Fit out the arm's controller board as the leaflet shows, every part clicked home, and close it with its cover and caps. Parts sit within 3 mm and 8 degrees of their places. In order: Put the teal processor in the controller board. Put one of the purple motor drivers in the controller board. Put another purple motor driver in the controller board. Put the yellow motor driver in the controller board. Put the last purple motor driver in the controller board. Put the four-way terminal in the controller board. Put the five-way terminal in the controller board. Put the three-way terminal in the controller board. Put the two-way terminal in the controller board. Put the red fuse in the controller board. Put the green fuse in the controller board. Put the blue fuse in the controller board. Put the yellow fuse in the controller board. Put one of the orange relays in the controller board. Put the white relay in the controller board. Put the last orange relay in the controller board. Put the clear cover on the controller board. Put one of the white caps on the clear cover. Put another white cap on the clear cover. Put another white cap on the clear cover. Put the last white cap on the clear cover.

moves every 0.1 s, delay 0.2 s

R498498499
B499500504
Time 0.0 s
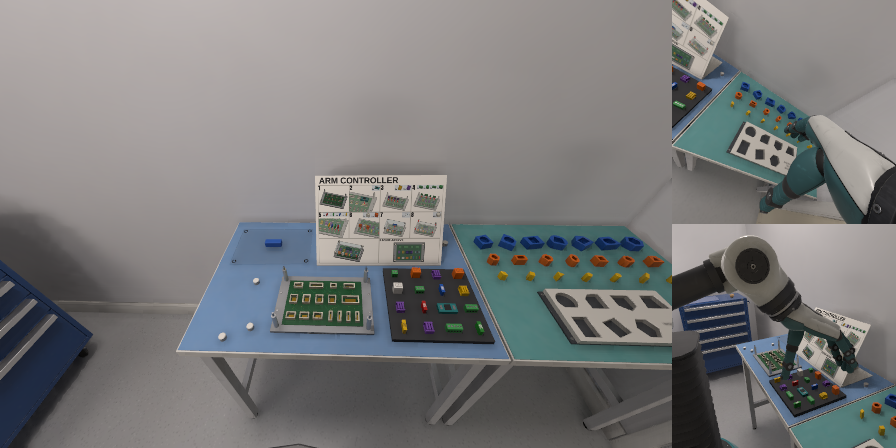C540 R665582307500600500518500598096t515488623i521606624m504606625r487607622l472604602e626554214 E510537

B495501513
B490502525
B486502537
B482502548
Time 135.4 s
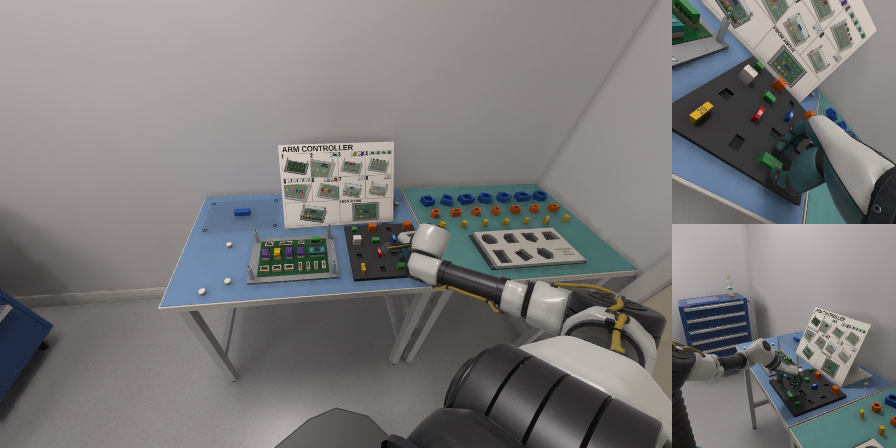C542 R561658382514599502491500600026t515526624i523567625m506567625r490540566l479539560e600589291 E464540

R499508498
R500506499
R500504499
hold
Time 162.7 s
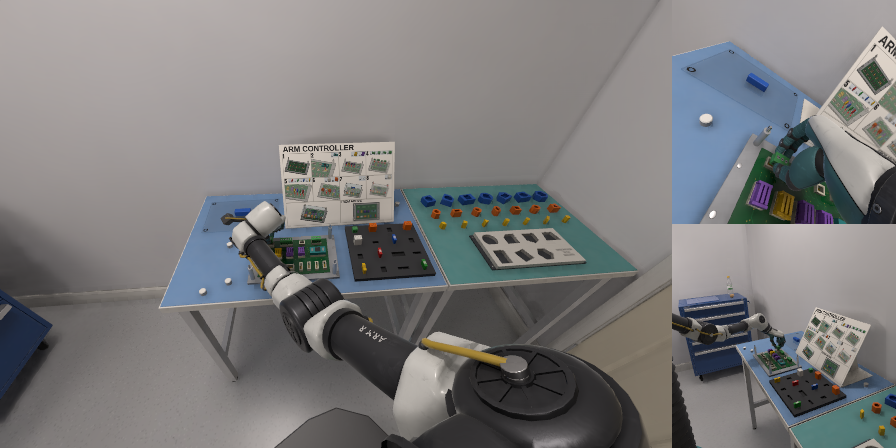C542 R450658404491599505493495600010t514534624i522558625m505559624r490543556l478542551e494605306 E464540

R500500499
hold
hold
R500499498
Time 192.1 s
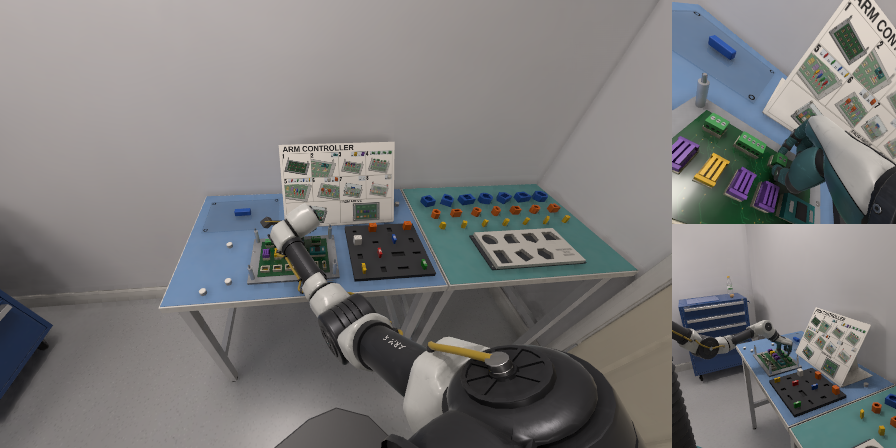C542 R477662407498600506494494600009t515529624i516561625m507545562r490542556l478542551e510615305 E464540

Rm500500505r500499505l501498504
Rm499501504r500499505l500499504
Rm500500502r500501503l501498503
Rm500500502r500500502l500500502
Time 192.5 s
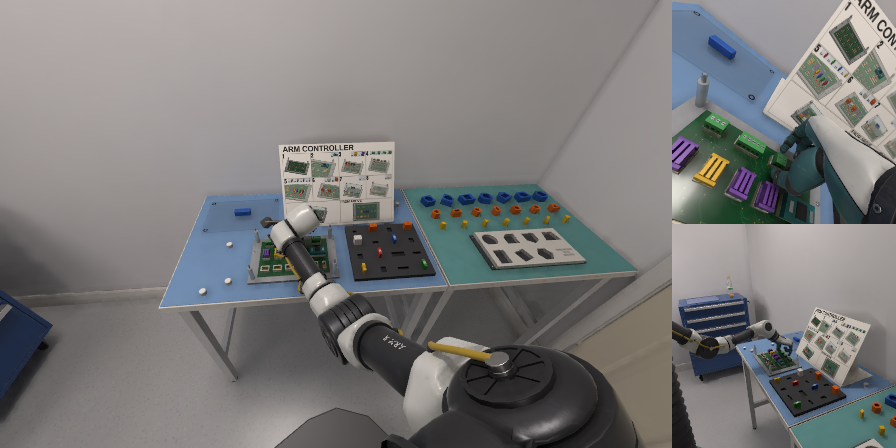C542 R477662407498600506494494600015t515526624i516567625m507544569r490540562l479540556e511615305 E464540

Rm500500502l500500501
Rt500498500i500503500
R500497498t500494500i500507500m500500502
R500496498
R500492498m500499501
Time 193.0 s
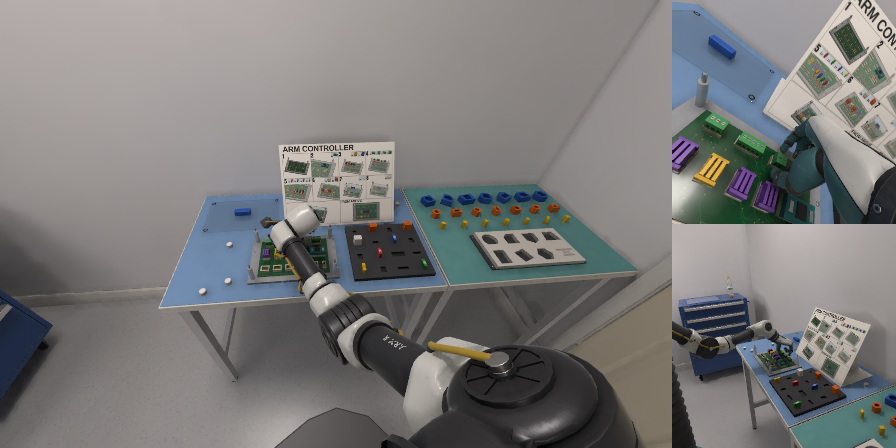C542 R477662407498600506494494600017t515525624i516568625m506544573r490540566l479539559e511615305 E464540

R500486499
R501479499t500498501
R503475498
R511478494499499499500
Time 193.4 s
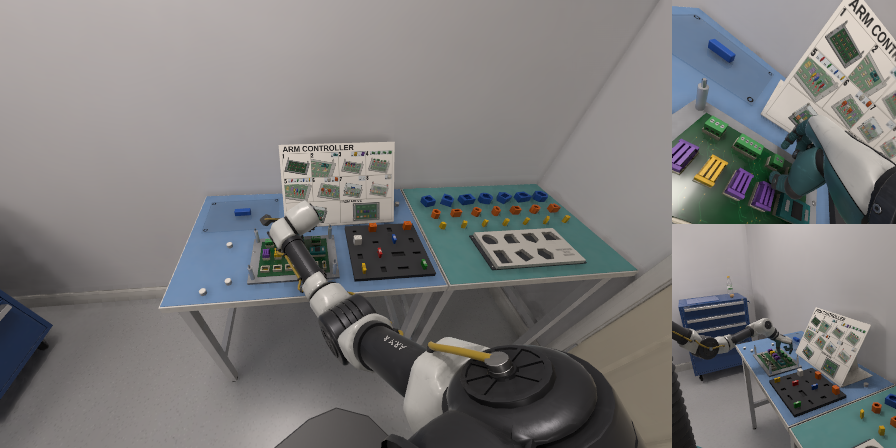C542 R477658406498600506494494600024t515520624i516574625m506544574r490540566l479539559e511615305 E464540

R520486490497498499500
R528492487496498499500
R532496486496498499500
R534497486497499499500
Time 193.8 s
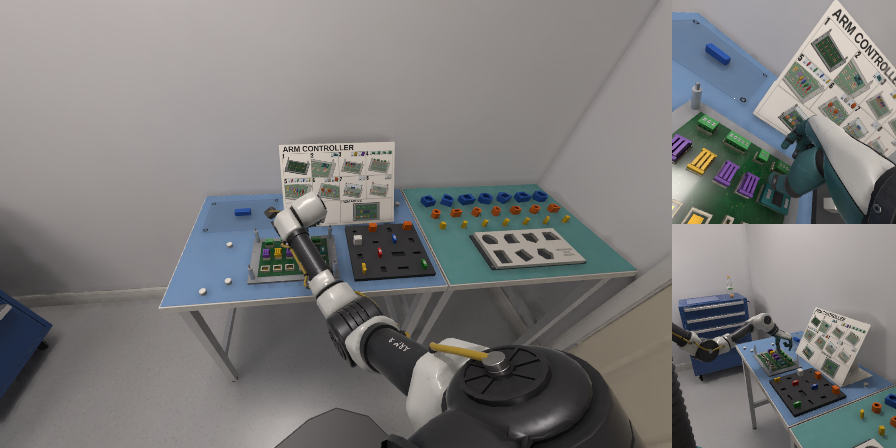C542 R483651404499600503492496600025t515519625i516574625m506543574r490540566l479539559e514617305 E464540

R534498487
R535499488
R536500490
R537499494
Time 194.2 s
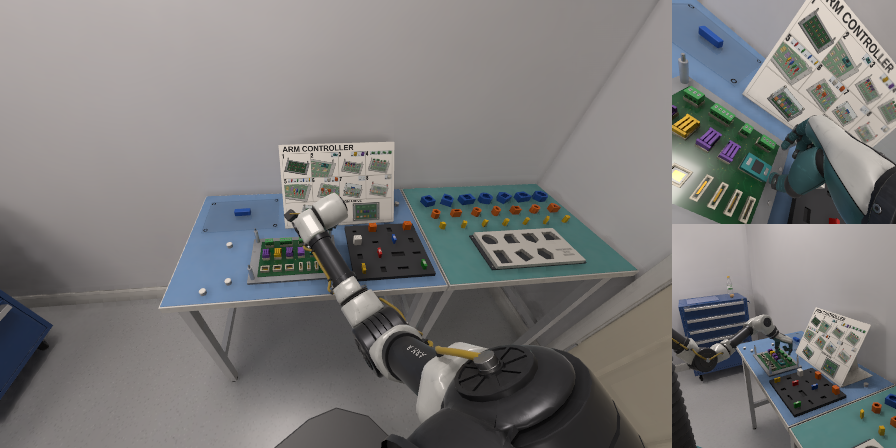C542 R497651399500600500491500600025t515519625i516574625m506543574r490540566l479539559e527621302 E464540

R536499497
R536499498
R537499499
R537498499
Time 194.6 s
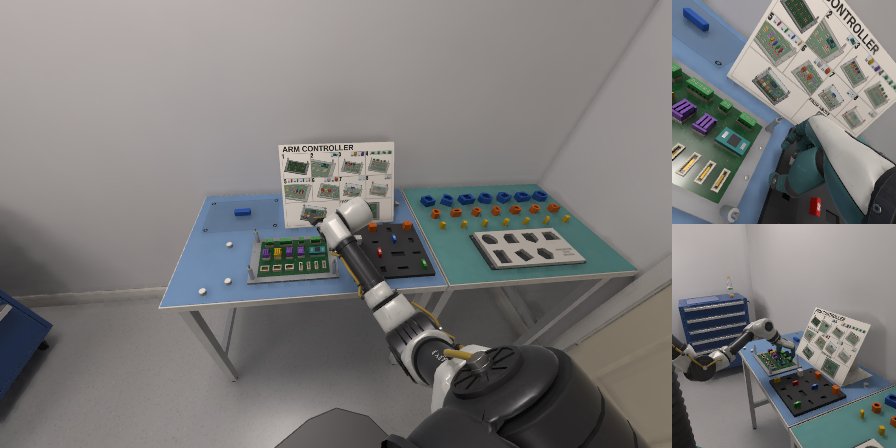C542 R512652397500600500491500600025t515519625i516574625m506543574r490540566l479539559e542623300 E464540

R537497498
R537498497
R537499497
R534502497
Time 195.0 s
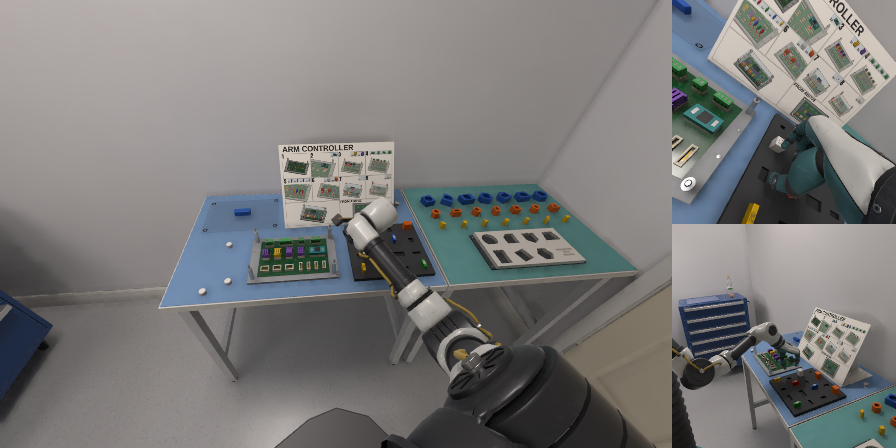C542 R527651396500600500491500600025t515519625i516574625m506543574r490540566l479539559e559619299 E464540

R528505498
R520509498
R513511498
R508510498
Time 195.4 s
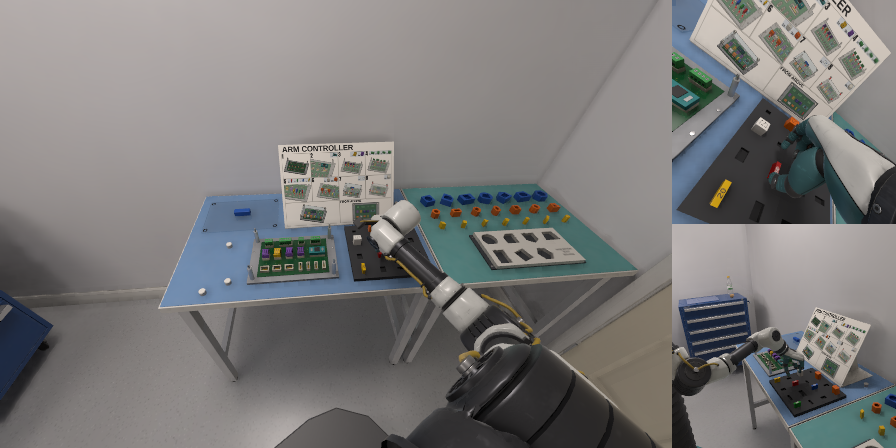C542 R540654395500600500491500600025t515519625i516574625m506543574r490540566l479539559e575612298 E464540

R504507498
R502503498
hold
hold
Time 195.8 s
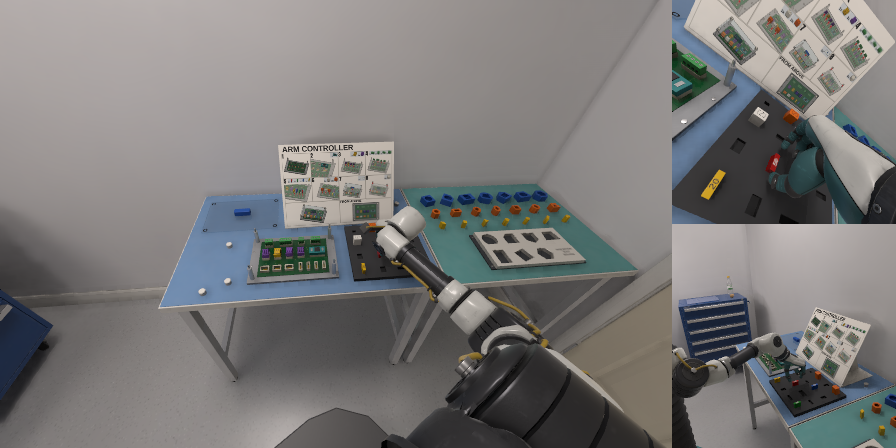C542 R543658395500600500491500600025t515519625i516574625m506543574r490540566l479539559e578612296 E464540

R499499499
R499501499
R499504499
R499506499
R499508499
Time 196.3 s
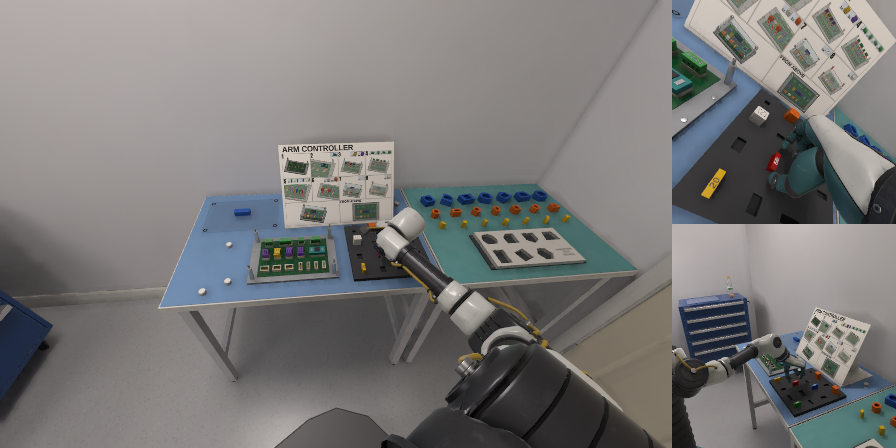C542 R543658395500600500491500600025t515519625i516574625m506543574r490540566l479539559e577612296 E464540

R499507499
R499505499
hold
R500499499
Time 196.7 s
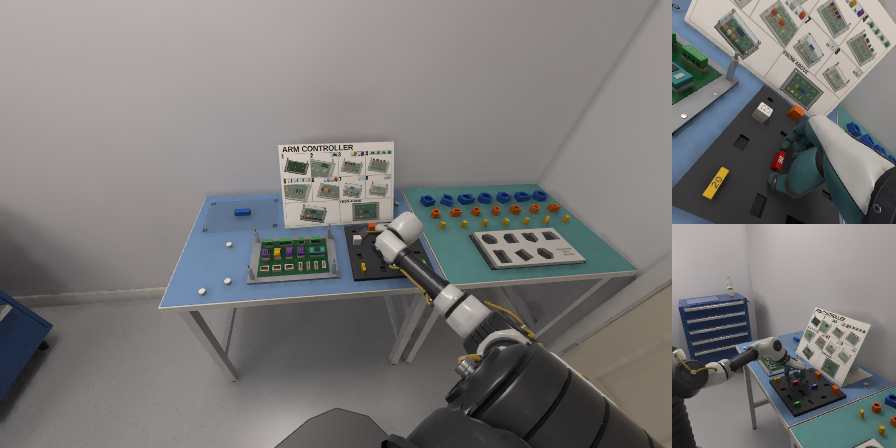C542 R543662395500600500491500600025t515519625i516574625m506543574r490540566l479539559e575614295 E464540

hold
hold
Rt500506500i499496501
hold
Rt500506500i500496500
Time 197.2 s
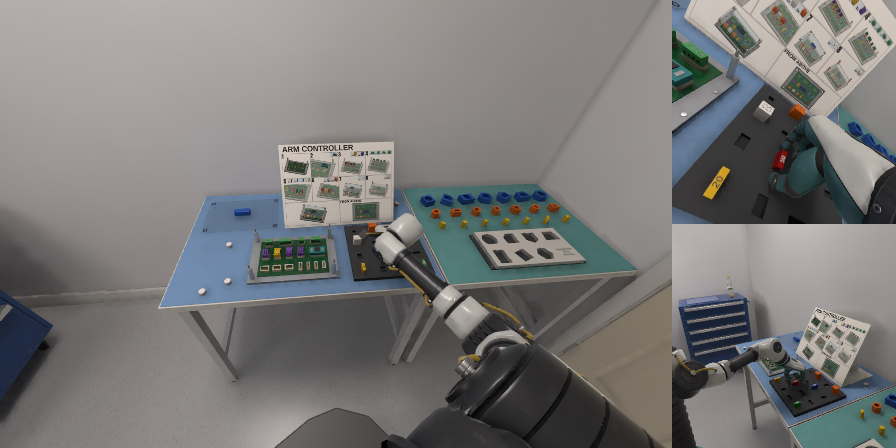C542 R543663395500600500491500600025t515519625i516574625m506543574r490540566l479539559e575614295 E464540

Rt500506500i500493500
Rt500505500i500493500
Rt500505500i500494500
Rt500505499i500494499
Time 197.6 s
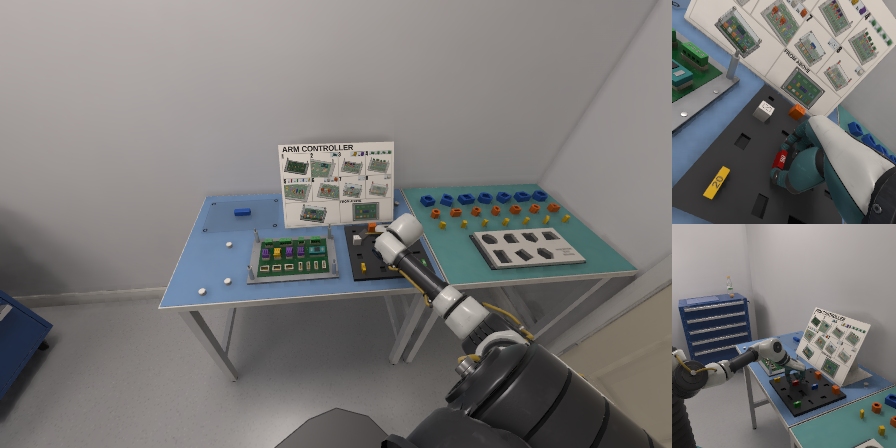C542 R543663395500600500491500600014t515526625i515568626m506543574r490540566l479539559e575614295 E464540

Rt501513496i502486496m500500498r500501498l500500498
Rt502521493i504479493m500500497r500500497l501500497
Rt502524492i504476491m500500497
Rt502524492i504475491m500500497r500500497l501501497
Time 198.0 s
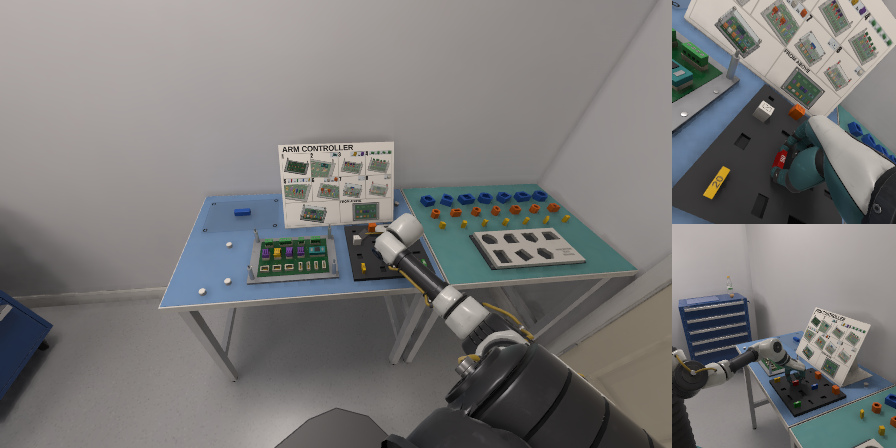C542 R543663395500600500491500600012t515528625i515566626m506543573r490540565l479539558e575614295 E464540

Rm500500497r500500497
Rt502524492i504476491m500500497l500500498
Rm500500497r500500497l500500498
hold
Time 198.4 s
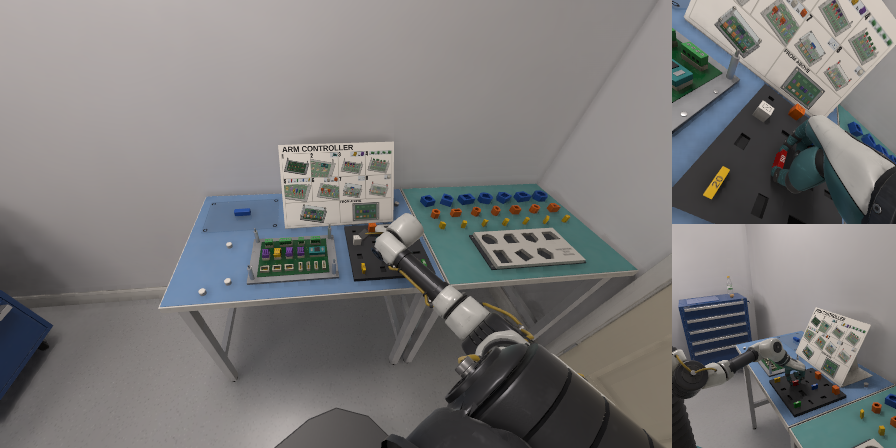C542 R543663395500600500491500600011t515528624i515565626m507544569r490540561l479540555e575614295 E464540

Rm500500497r500501497l500501498
R499496499
R500494499m500500497r500501498l500501498
R500493499
R500494499
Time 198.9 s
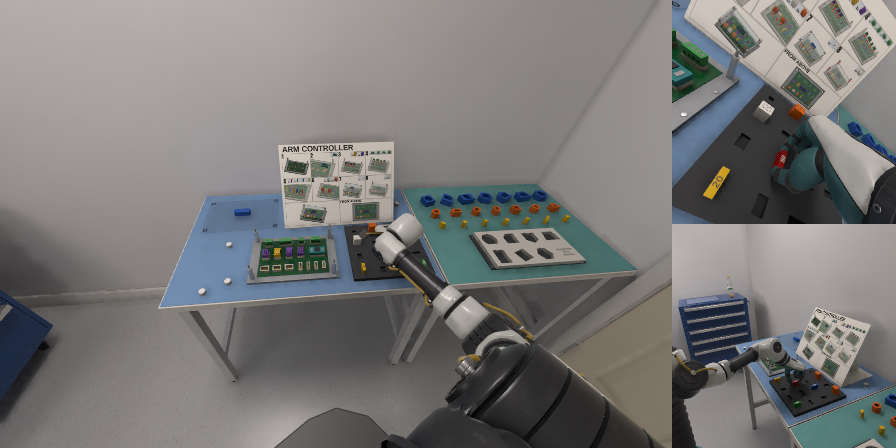C542 R543663395500600500491500600011t515528624i515565626m507544565r490541558l479541552e575614295 E464540

R499494499m500501499r499501499l500501499
R500493499
R500492499
R500491499
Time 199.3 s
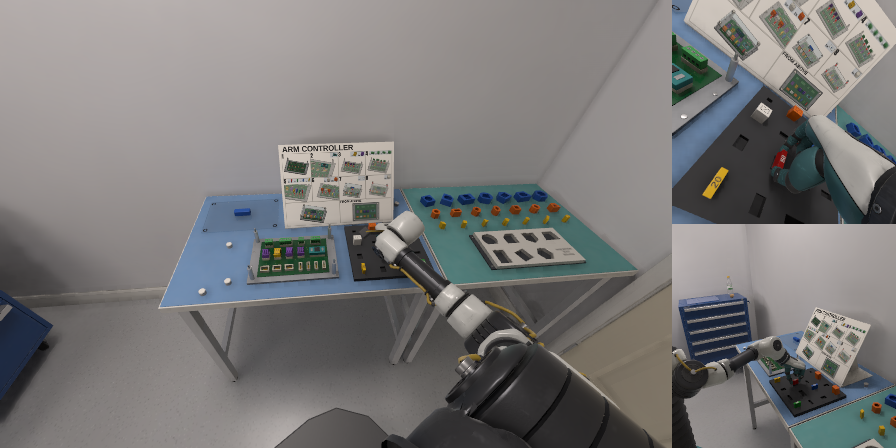C542 R543661395500600500491500600011t515528624i515565626m507544563r490541557l478541551e576613295 E464540

R500487499
R498483500
R492481500
R484483499
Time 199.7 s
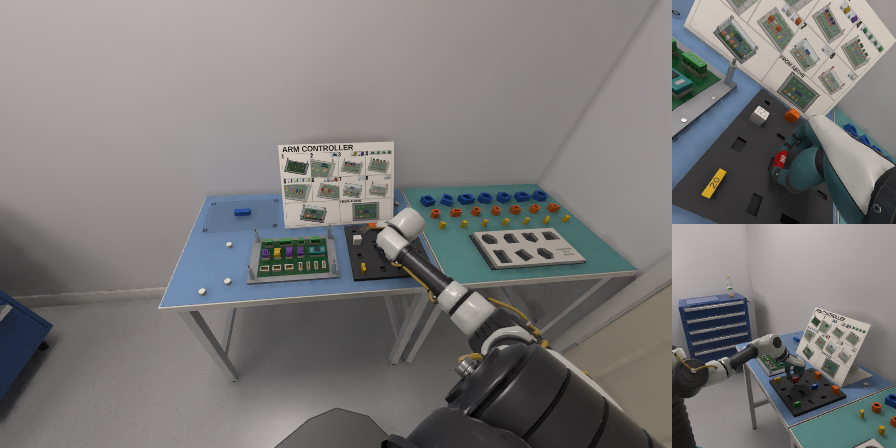C542 R543657395500600500491500600012t515528624i515565626m507545563r490542556l478542551e578611296 E464540

R473488498
R467494497501500500500
R463497496
R464497496501500500500
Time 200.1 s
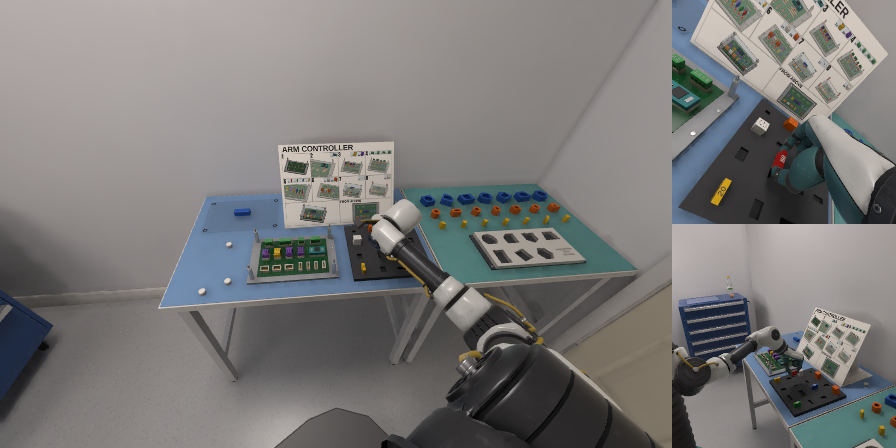C542 R537652395500600500491500600012t515528624i515565626m507545563r490542556l478542551e574613298 E464540

R463497497
R463497498501500500500
R463497498
R462497497501500501500
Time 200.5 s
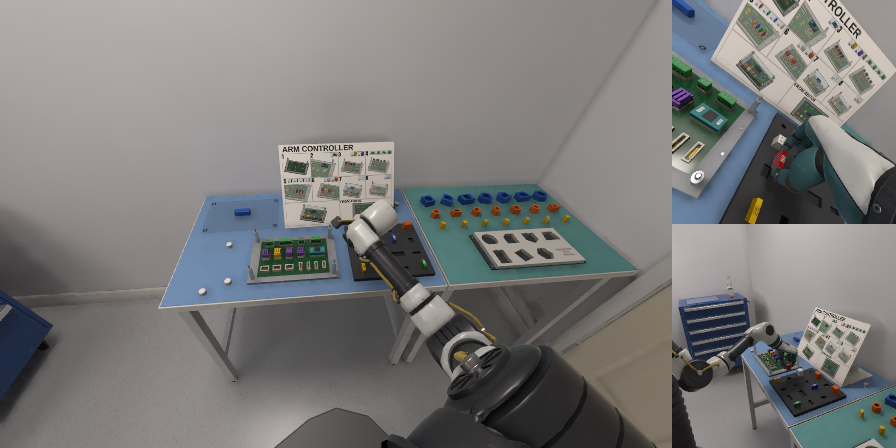C542 R523651394499600501491499600012t515528624i515565626m507545563r490542556l478542551e559621298 E464540

R463498496
R464498494
R469498488
R475499483
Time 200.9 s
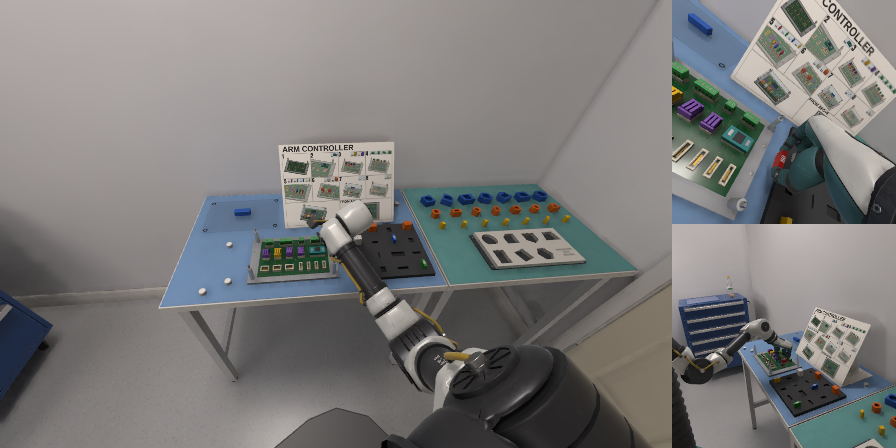C542 R508651394499600502491498600012t515528624i515565626m507545563r490542556l478542551e542625297 E464540

R484502478
R492507476
R498511481
R501513490
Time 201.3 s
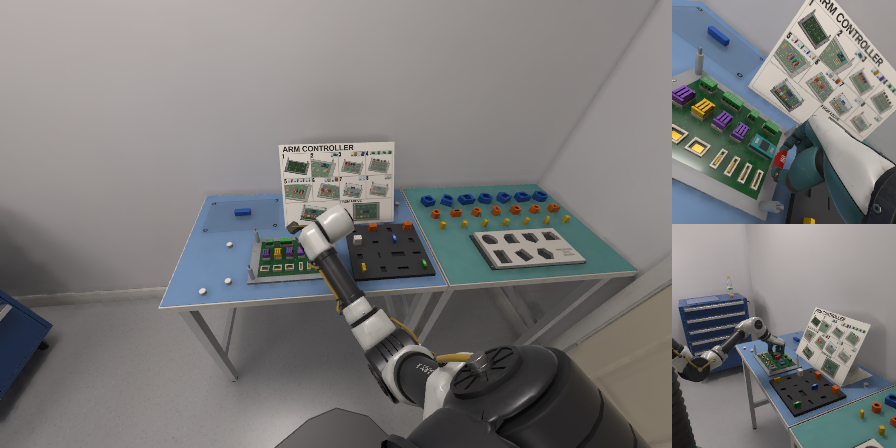C542 R497651388499600502491498600012t515528624i515565626m507545563r490542556l478542551e532627293 E464540

R501511496
R501507498
R500502499
hold
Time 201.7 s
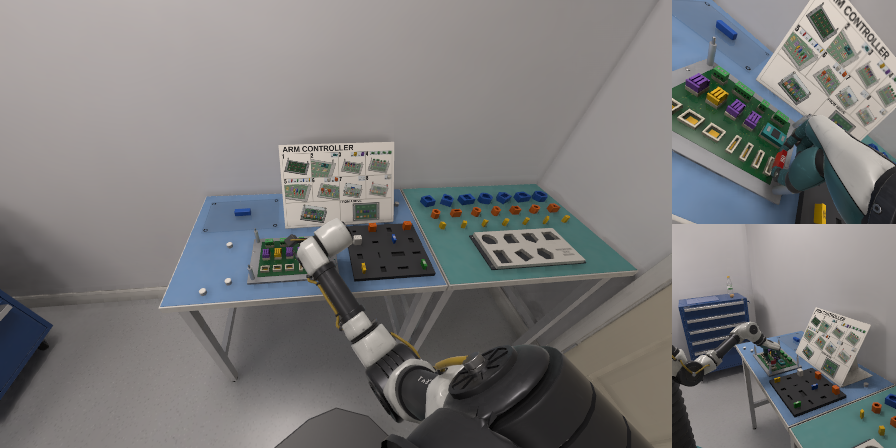C542 R497657383499600502491498600012t515528624i515565626m507545563r490542556l478542551e533630288 E464540

R500498499
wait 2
R500499499
R500500498
R501500498
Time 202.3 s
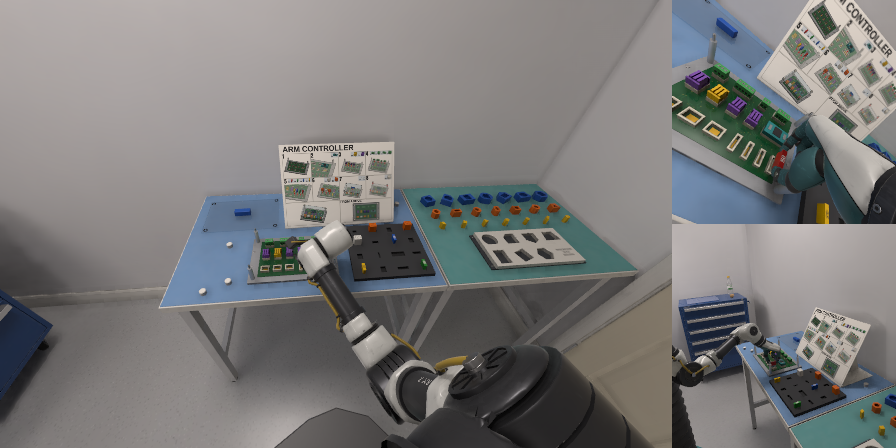C542 R497658383499600502491498600012t515528624i515565626m507545563r490542556l478542551e533630287 E464540

R501501498500500501500
hold
hold
R499499499
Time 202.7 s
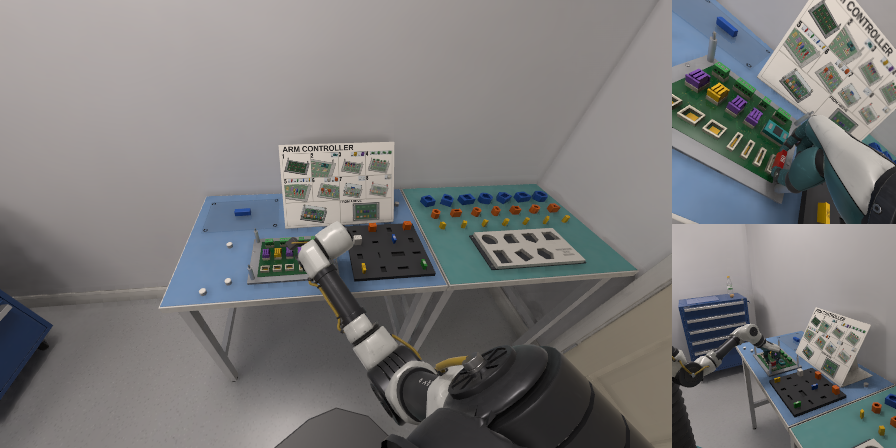C542 R497658383498600502491498600012t515528624i515565626m507545563r490542556l478542551e534630287 E464540

hold
R500500498
R500500498
R500500499
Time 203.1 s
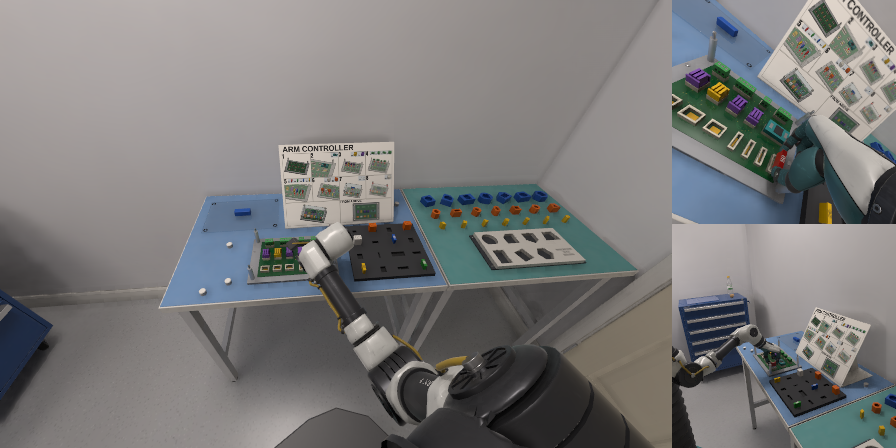C542 R497659383498600502491498600012t515528624i515565626m507545563r490542556l478542551e534630287 E464540

R500501499
R500501499
R500502499
hold
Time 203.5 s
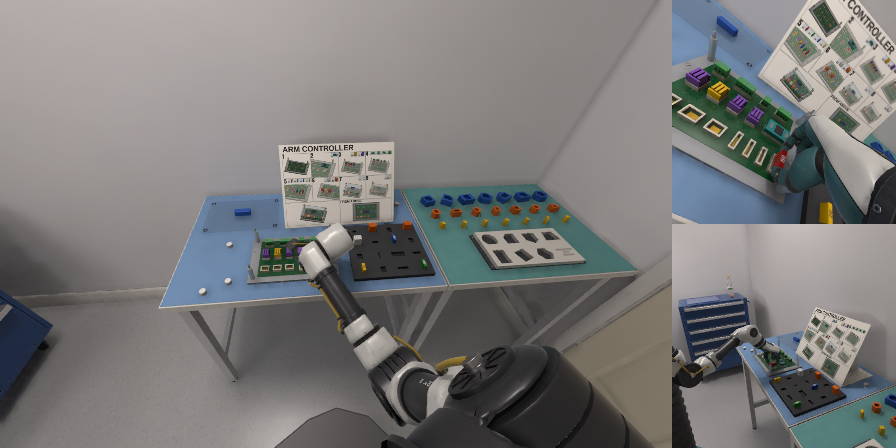C542 R497659383498600502491498600012t515528624i515565626m507545563r490542556l478542551e534630287 E464540

R500498499
hold
hold
hold
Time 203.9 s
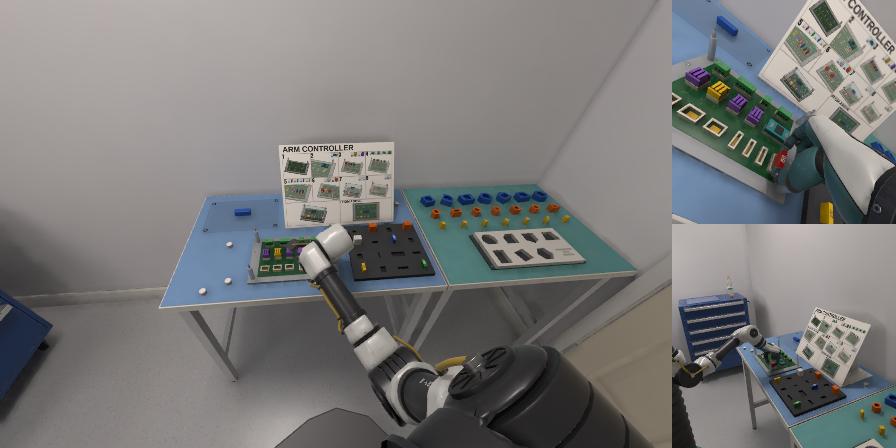C542 R497659383498600502491498600012t515528624i515565626m507545563r490542556l478542551e534630287 E464540

hold
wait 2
R499499498
R499500498
R500501498
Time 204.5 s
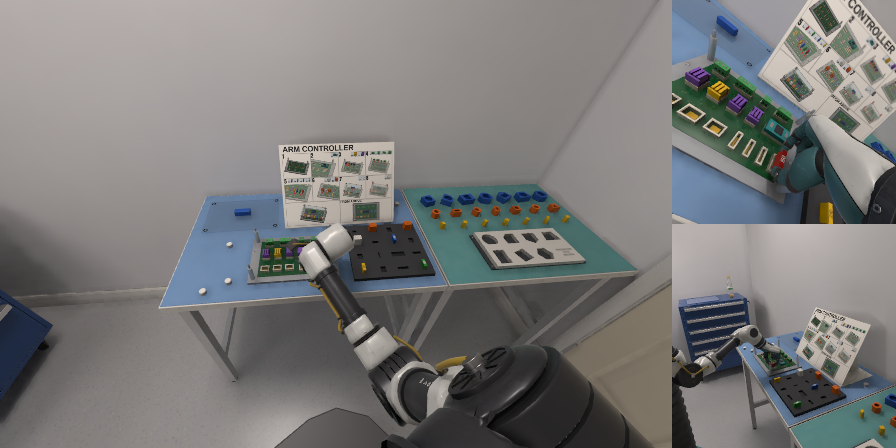C542 R497659383498600502491498600012t515528624i515565626m507545563r490542556l478542551e534630287 E464540

R500502499
hold
hold
hold
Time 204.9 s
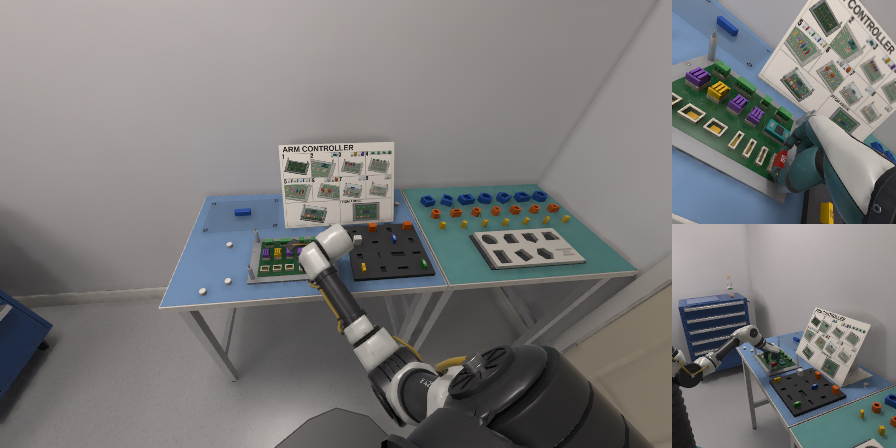C542 R497660383498600502491497600012t515528624i515565626m507545563r490542556l478542551e534630287 E464540

hold
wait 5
R500502498t503528490i505473489r500501500
R500503498t503529489i505472488
R500504498i505471488
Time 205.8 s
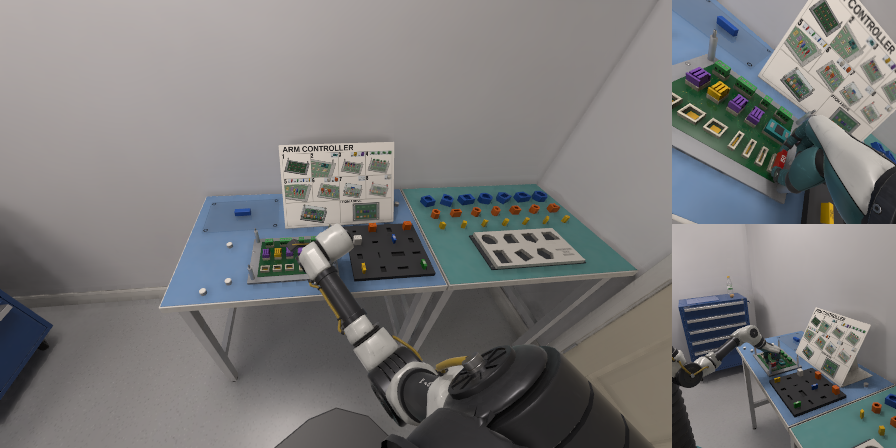C542 R497660383498600502491497600012t515528624i515565626m507545563r490542556l478542551e534630287 E464540

R500505498
Rt503529489
R500506498
hold
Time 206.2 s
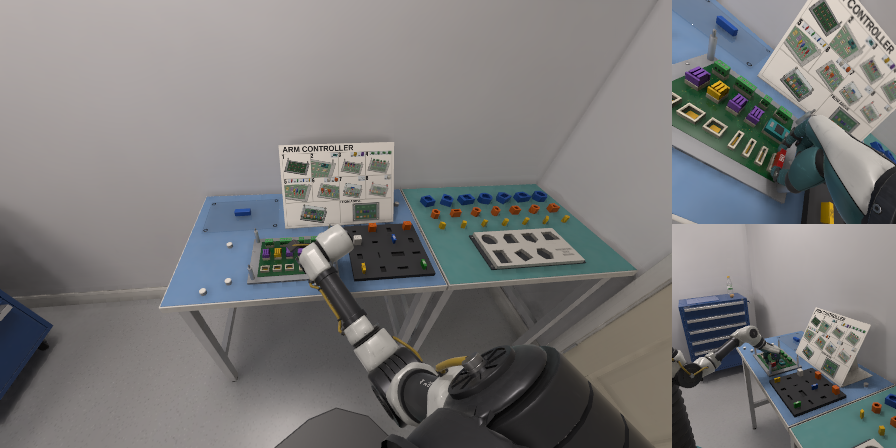C542 R497660383498600503491497600011t516528624i518565626m507545563r490543556l478542551e534631287 E464540

hold
R499506498
hold
hold
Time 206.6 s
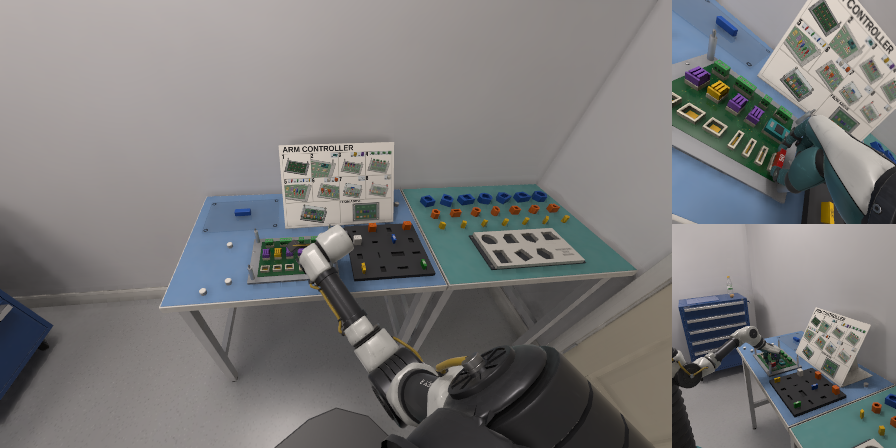C542 R497660383498600503491497600011t516528624i519564626m507545563r490543556l478542551e534631287 E464540

hold
R500507498
Rt504529489
R500506498
hold
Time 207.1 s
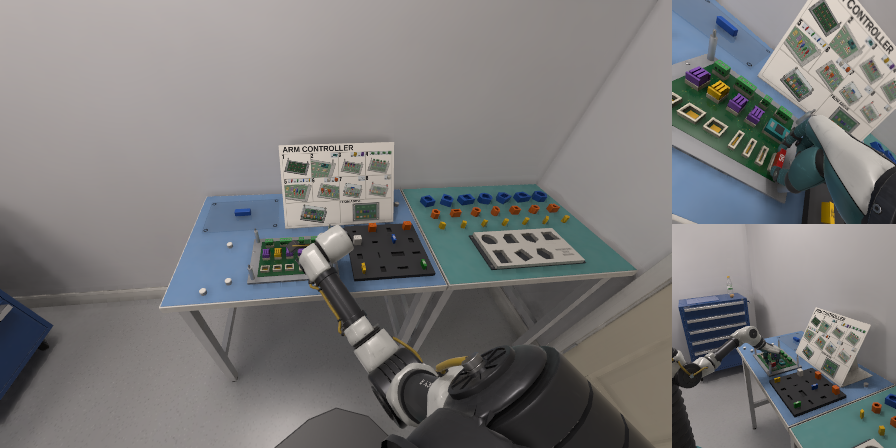C542 R497660383498600503491497600011t516528624i519564626m507545563r490543556l478542551e534631287 E464540

R500506498
hold
hold
hold
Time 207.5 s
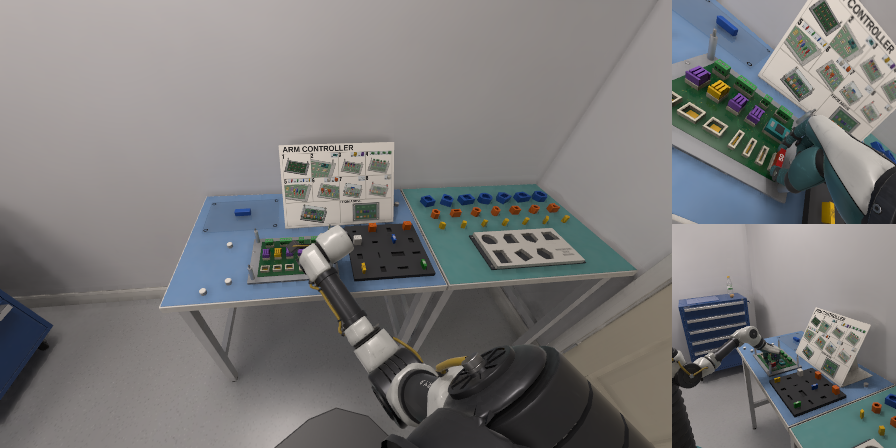C542 R497660383498600503491497600011t517528624i519565626m507545563r490543556l478542551e534631287 E464540

R499504498
R499502498
R500501498
R500499498
R500498498
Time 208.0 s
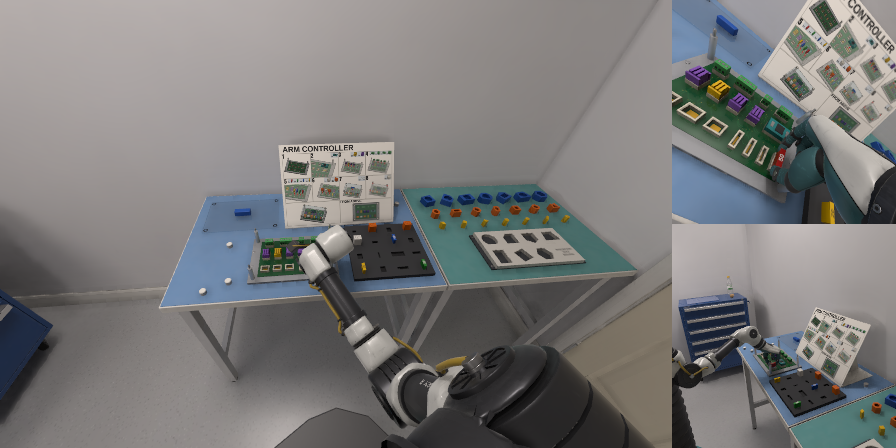C542 R497660383498600503491497600011t517528624i519565626m507545563r490543556l478542551e534631286 E464540

R500497498
hold
R499496498
hold
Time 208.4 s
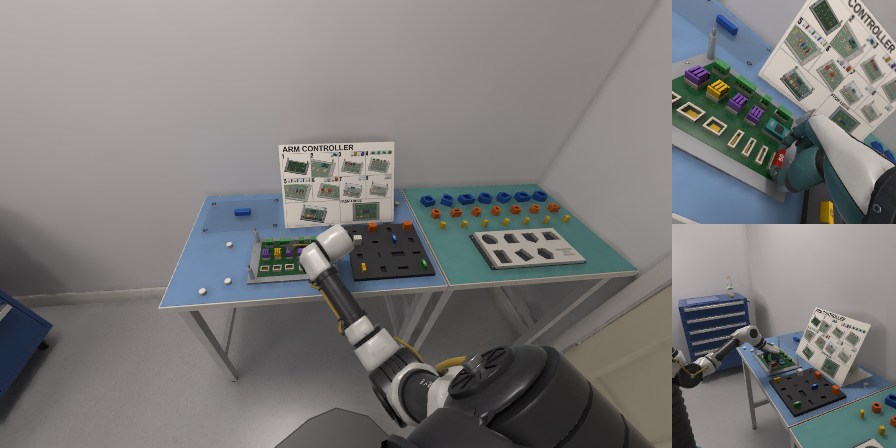C542 R498660382498600502491498600011t517528624i519565626m507545563r490543556l478542551e534631286 E464540

Rt504529489
hold
hold
R499497498500500501500
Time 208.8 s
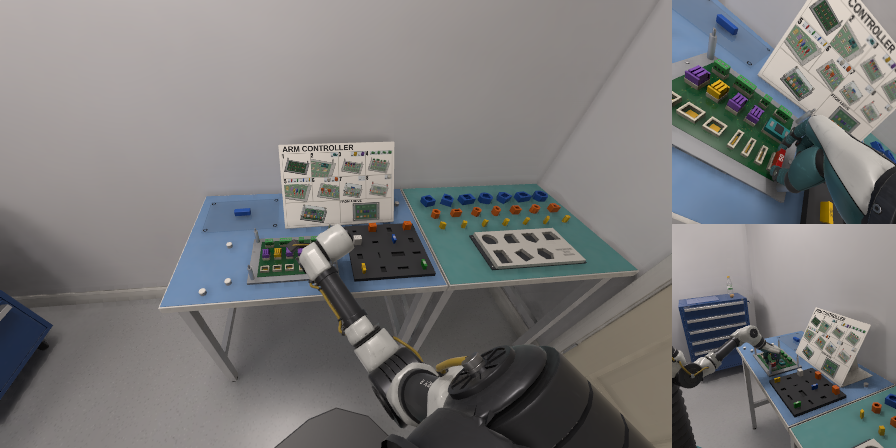C542 R497660382498600502491498600011t517528624i519565626m507545563r490543556l478542551e534631286 E464540

R499497499500500502500
R500497499499500503500
R500497499499500503500
R500497499500500503500
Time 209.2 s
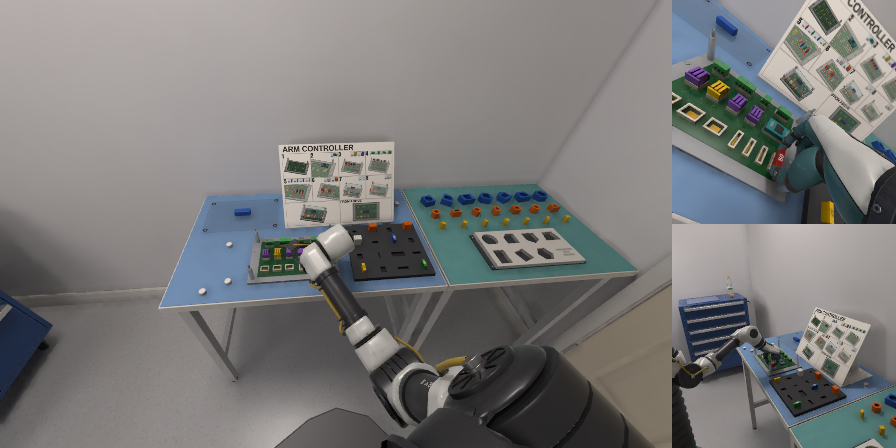C542 R497660382497600502491498600011t517528624i519565626m507545563r490543556l478542551e534631286 E464540

R500498498500501503500
hold
R500498499499500502500
R500498499499500502500
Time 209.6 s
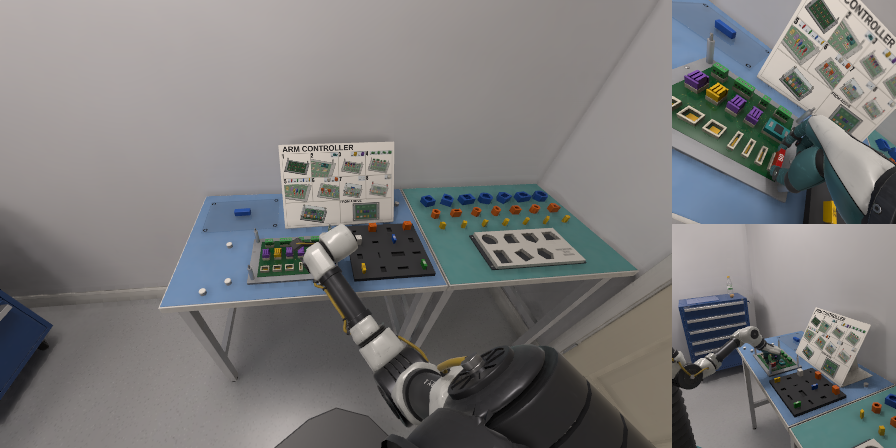C542 R498660382493600501492498600011t517529624i519565626m507545563r490543556l478542551e536630286 E464540

Rt505529489
hold
hold
R500499499
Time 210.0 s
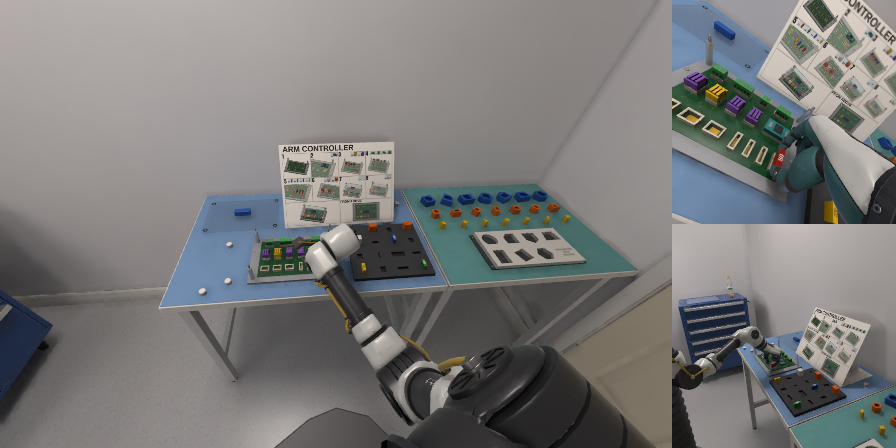C542 R498660383491600501492499600011t518528624i519565626m507545563r490543556l478542551e537630287 E464540

R500499499500501500500
hold
R500499499
hold
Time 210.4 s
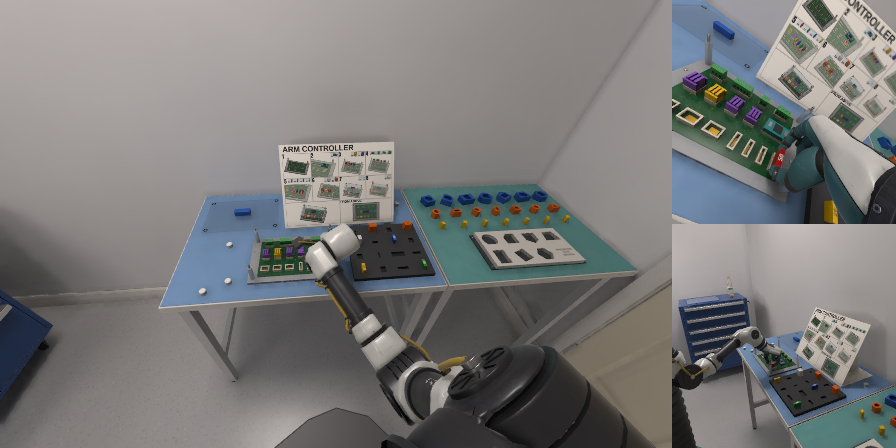C542 R498660383491600501493499600011t518528625i519565626m507545563r490543556l478542551e537630287 E464540

R501499499500501500500
hold
R500499499
hold
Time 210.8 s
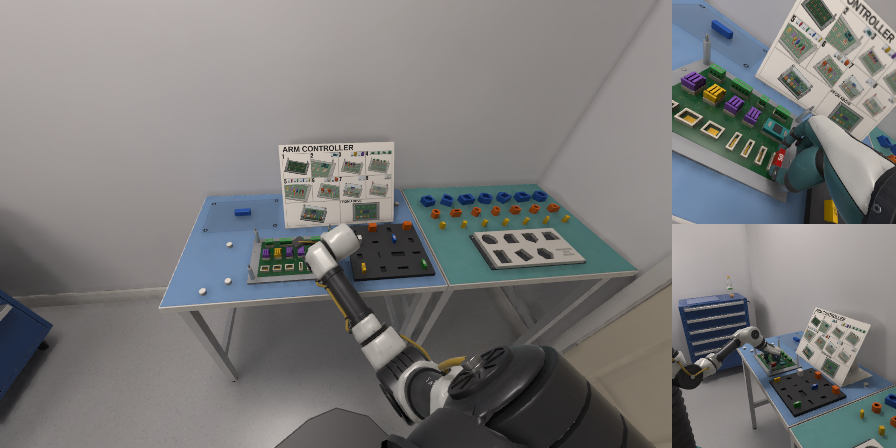C542 R498660383491600501494499600012t519528625i519565626m507545563r490543556l478542551e537630287 E464540

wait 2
R500499499500499500500
hold
R500499499500499501500
R500499499500499501500
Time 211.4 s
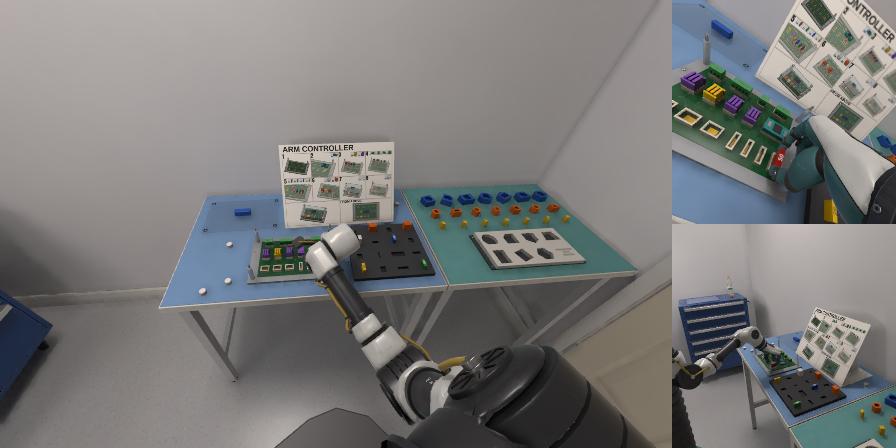C542 R498660383491600501493499600012t519528625i519565626m507545563r490543556l478542551e537630287 E464540

hold
R500499499500499500500
hold
hold
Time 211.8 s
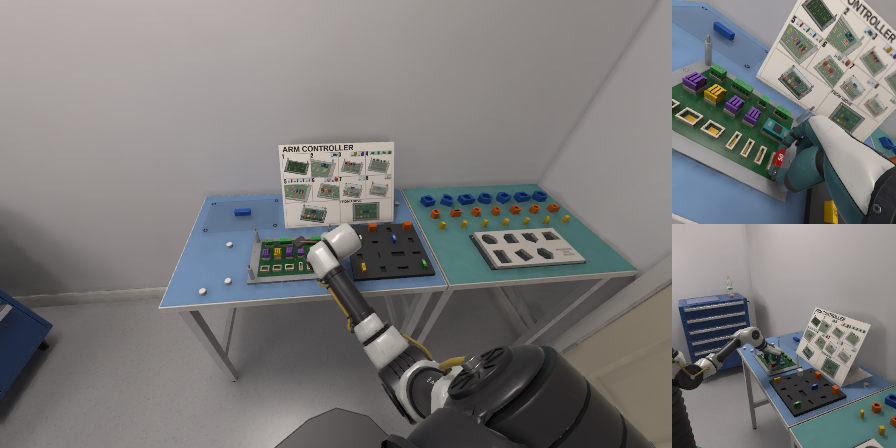C542 R498660383490599500492499600012t519528625i519565626m507545563r490543556l478542551e538630287 E464540

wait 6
R499499499501499500500
R499498499
R500498499500499500500
hold
hold
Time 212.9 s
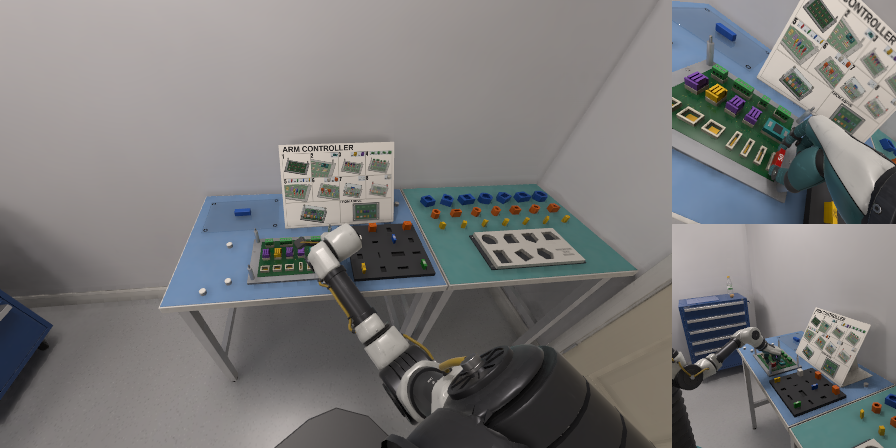C542 R498660383490599501491498600012t519528625i519565626m507545563r490543556l478542551e539630287 E464540

R499498499
hold
hold
hold
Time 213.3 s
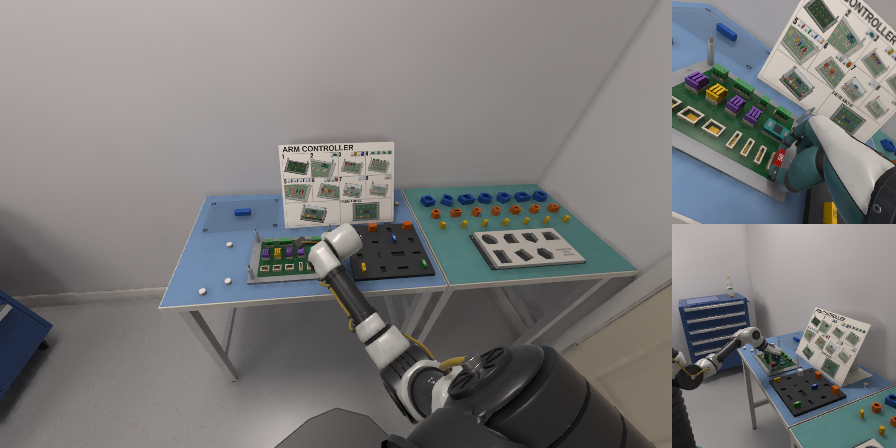C542 R498660383490599500490499600012t519528625i519565626m507545563r490543556l478542551e539630287 E464540

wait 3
R499499500500499500500
hold
R499500499500499500500
hold
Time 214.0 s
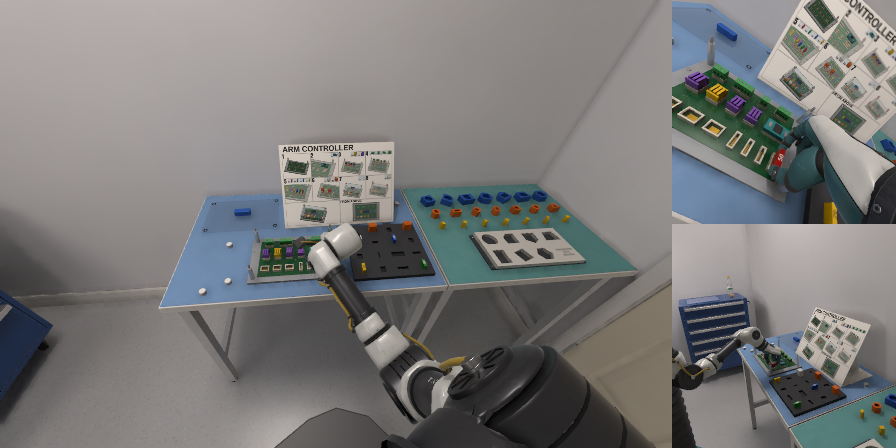C542 R498660383490599500490499599012t519528625i519565626m507545563r490543556l478542551e539630287 E464540

hold
hold
hold
hold
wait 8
